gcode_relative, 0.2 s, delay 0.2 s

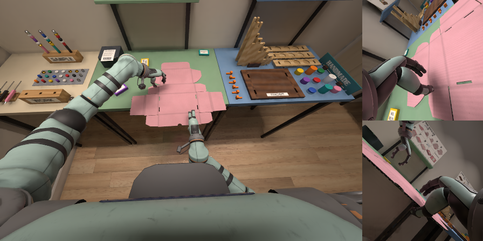R 407 -66 9, 74 -1 -68, 68 0 74, 45, tips 12 11 104, 18 68 105, 3 68 105. L 608 91 49, 12 -4 -99, -54 84 -10, 36, tips 13 -15 105, 18 -63 106, 3 -64 105. Base. Camera 128 -2 545, 45 -3 -89, -4 -100 1

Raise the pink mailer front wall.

T1 G91 G1 X0.0 Y0.0 Z0.0 A0.0 B0.0 C0.0 S44.3
T2 G91 G1 X3.1 Y-17.0 Z-3.4 A1.3 B1.4 C-7.6 S35.9
